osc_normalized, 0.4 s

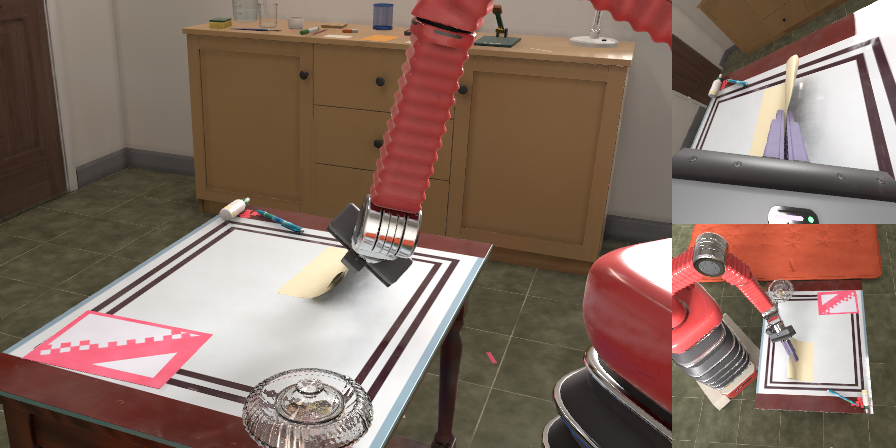R 555 310 670, 81 -19 -56, -56 -56 -61, 2. Camera -491 789 1195, 85 -36 -37, -39 -92 1

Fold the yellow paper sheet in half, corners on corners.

[-0.045, -0.045, 0.019, -0.252, 0.239, -0.012, 0.29]
